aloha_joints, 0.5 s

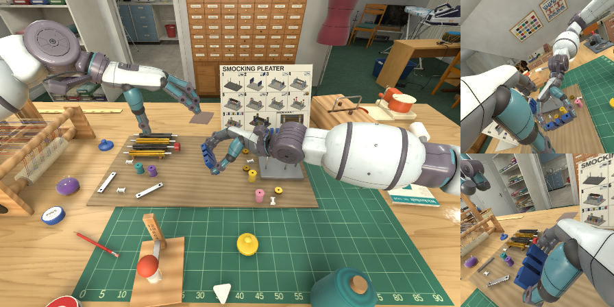R joints 95 47 -90 111 60 -21 80, 682 57 138, -16 78 -61, 97 23 3, 86, tips 21 4 153, 33 111 155, 9 111 155. L joints 105 63 -75 109 123 -51 -40, 658 155 296, 8 -33 -94, -24 91 -35, 119, tips 21 14 152, 32 -129 154, 8 -130 154. Torso joints 490. Base. Head 0 41. Camera 194 0 583, 75 0 -66, 0 -100 0
[1.825, 1.108, -1.310, 1.905, 2.144, -0.888, -0.692, 1.00, 0.021, 0.014, 0.152, 0.032, -0.129, 0.154, 0.008, -0.130, 0.154, 1.663, 0.819, -1.571, 1.941, 1.054, -0.375, 1.399, 0.72, 0.021, 0.004, 0.153, 0.033, 0.111, 0.155, 0.009, 0.111, 0.155, 0.490, 0.000, 0.000, 0.000, 0.000, 0.722]

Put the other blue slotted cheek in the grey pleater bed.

[1.783, 1.100, -1.304, 1.907, 2.146, -0.843, -0.727, 0.91, 0.021, 0.006, 0.153, 0.033, -0.118, 0.154, 0.009, -0.121, 0.154, 1.664, 0.819, -1.572, 1.940, 1.056, -0.374, 1.398, 0.60, 0.022, 0.029, 0.152, 0.032, 0.097, 0.155, 0.009, 0.098, 0.154, 0.490, 0.000, 0.000, 0.000, 0.000, 0.724]
